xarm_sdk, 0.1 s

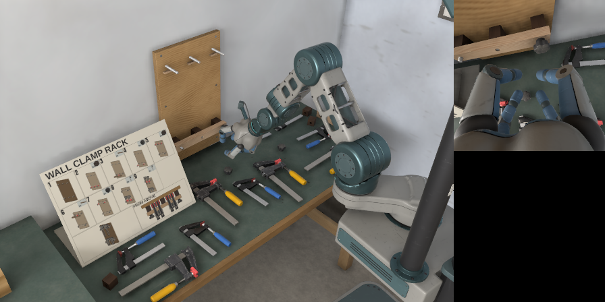R 686 163 109, 65 13 -75, -54 -62 -57, 47, tips 0 -33 157, 32 0 157, 0 33 157, -33 0 158. Base. Camera -412 940 1119, 65 -45 -61, -57 -82 0
arm.set_servo_cartesian([685.8, 162.6, 109.4, -142.9, -19.4, -55.1])
arm.set_gripper_position(247)
arm.move_thumb(0.0, -32.7, 157.4)
arm.move_index(32.0, 0.0, 157.3)
arm.move_middle(0.0, 32.9, 157.2)
arm.move_ring(-32.7, 0.0, 157.6)
base.move(0.0, 0.0, 0.0)

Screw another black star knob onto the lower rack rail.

arm.set_servo_cartesian([681.0, 168.2, 103.1, -151.3, -19.2, -47.2])
arm.move_thumb(0.0, -32.8, 157.5)
arm.move_index(31.8, 0.0, 156.7)
arm.move_middle(0.0, 32.8, 157.2)
arm.move_ring(-32.6, 0.0, 157.7)
